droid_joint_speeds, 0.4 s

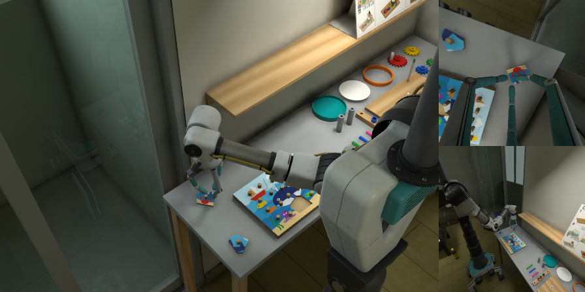R joints 25 -2 -35 78 13 -101 47, 541 -30 52, -1 -1 -100, 98 -20 -1, 22, tips 0 -17 199, 15 9 199, -15 9 199. Torso joints 519. Base. Camera -224 515 1262, 54 -41 -73, -64 -77 -4

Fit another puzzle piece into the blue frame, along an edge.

[0.04, -0.02, -0.03, -0.08, 0.01, 0.03, -0.05, 0.87, 0.000, 0.000, 0.000, 0.000, 0.000, 0.000, 0.000, 0.000, 0.000, 0.000, 0.000, 0.000, 0.000]
